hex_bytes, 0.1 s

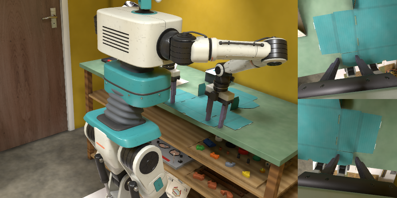R 328 707 1389, -4 100 5, 63 6 -78, 65. L 127 707 1635, 4 100 -4, 63 -6 -77, 65. Base. Camera 722, 2 40 92, 100 -4 0

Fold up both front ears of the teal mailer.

7FE7C38078008008008027F98447FC8008008007FF800800800
